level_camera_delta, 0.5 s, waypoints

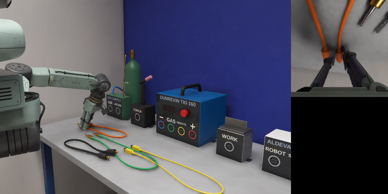R -303 424 1239, -40 90 19, -42 0 -91, 21. Base. Camera 450, 0 22 98, 100 0 0

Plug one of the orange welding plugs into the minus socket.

R506469497500505500479 B500500500
